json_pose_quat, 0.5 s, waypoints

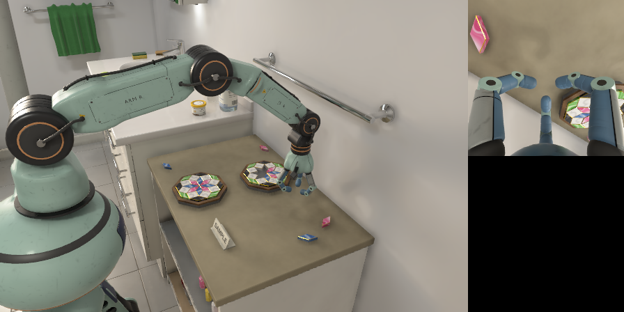R 655 -5 52, 0 1 -100, -26 97 1, 33, tips 0 -25 132, 21 12 133, -21 12 133. Base. Camera 73 -761 732, 37 78 -51, 90 -43 -1
{"arm": {"position": [0.655, -0.005, 0.052], "rotation": [0.002, -0.130, 0.992, 0.003], "gripper": 0.033, "thumb": [0.000, -0.025, 0.132], "index": [0.021, 0.012, 0.133], "middle": [-0.021, 0.012, 0.133]}, "base": [0.000, 0.000, 0.000]}

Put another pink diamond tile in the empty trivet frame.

{"arm": {"position": [0.676, -0.122, 0.030], "rotation": [0.001, -0.216, 0.976, 0.000], "index": [0.022, 0.012, 0.133], "middle": [-0.021, 0.012, 0.132]}}
